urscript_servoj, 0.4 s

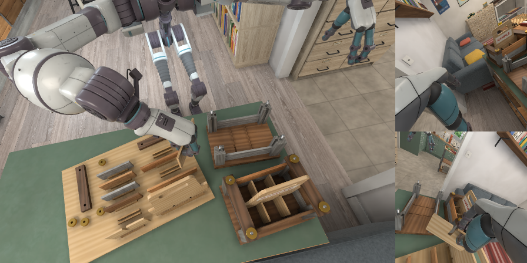R joints 140 46 -91 89 107 -62 -12, 839 -149 1030, 1 2 -100, 59 81 2, 0, tips 21 46 152, 33 67 154, 8 66 154. L joints 84 72 -13 110 72 -94 24, 679 499 1046, 0 1 -100, -100 -1 0, 119, tips 21 14 152, 30 -130 154, 6 -130 154. Torso joints 276. Camera 1088 -155 1523, -49 11 -86, 34 94 -7
servoj([2.4505, 0.8053, -1.5828, 1.5483, 1.8723, -1.0851, -0.2093]) # right
rq_move(255) # right
set_thumb([0.021, 0.046, 0.152]) # right
set_index([0.033, 0.067, 0.154]) # right
set_middle([0.008, 0.066, 0.154]) # right
servoj([1.4592, 1.2483, -0.2344, 1.9263, 1.2486, -1.6408, 0.4115]) # left
rq_move(0) # left
set_thumb([0.021, 0.014, 0.152]) # left
set_index([0.030, -0.130, 0.154]) # left
set_middle([0.006, -0.130, 0.154]) # left
set_torso([0.276])

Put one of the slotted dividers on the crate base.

servoj([2.4110, 0.6766, -1.5462, 1.5402, 1.9481, -1.0923, -0.3371]) # right
set_thumb([0.022, 0.077, 0.138]) # right
set_index([0.030, 0.050, 0.146]) # right
set_middle([0.007, 0.052, 0.147]) # right
servoj([1.4596, 1.2488, -0.2329, 1.9267, 1.2499, -1.6404, 0.4119]) # left
